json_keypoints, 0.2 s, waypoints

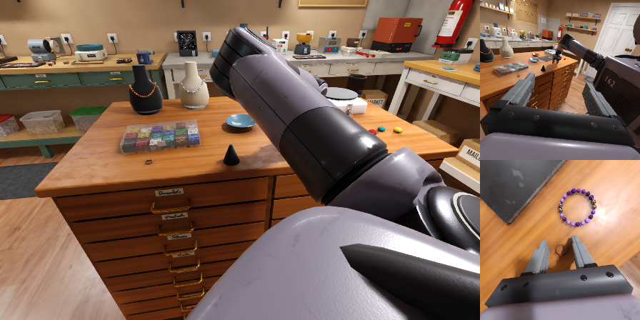R 320 -721 17, 10 -41 -90, -98 -21 -1, 46. L 422 118 272, -15 -99 -7, -99 16 -2, 94. Camera 110 -72 369, 49 -68 -55, -81 -59 0
{"right": {"points": [308.2, -671.0, 125.5, 352.4, -713.7, 17.3, 288.1, -727.8, 16.7]}, "left": {"points": [441.0, 235.8, 280.3, 366.2, 126.4, 271.0, 478.7, 108.6, 272.9]}}

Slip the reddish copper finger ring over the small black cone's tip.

{"right": {"points": [307.6, -670.6, 124.5, 352.2, -713.2, 16.4, 287.9, -727.3, 15.5]}}
